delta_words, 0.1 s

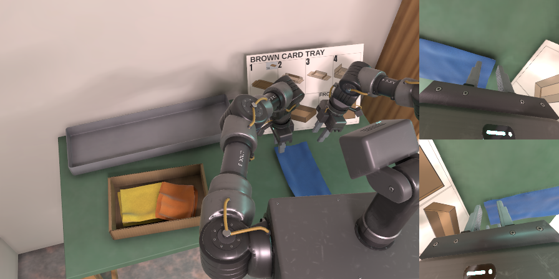R 363 1137 893, -27 96 -7, 26 0 -97, 34. L 224 1167 868, 9 100 -2, -26 4 97, 34. Base. Camera 1203, -2 79 61, 100 2 0

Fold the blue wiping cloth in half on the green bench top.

R right 0 L left 1 down 12 away 1 tipleft 1
